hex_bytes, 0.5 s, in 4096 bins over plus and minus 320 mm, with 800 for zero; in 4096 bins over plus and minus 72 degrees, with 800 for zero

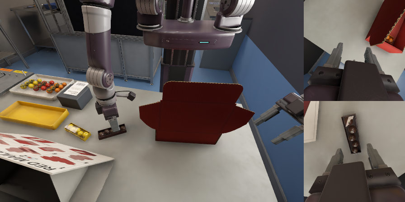R -156 456 366, 1 100 1, -35 -1 94, 66. L 362 358 253, -58 80 -13, -23 -2 97, 60. Base. Camera 527, 0 68 74, 100 0 0

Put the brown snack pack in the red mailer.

85C7F694280980480788B8048008038008008005C0800800800
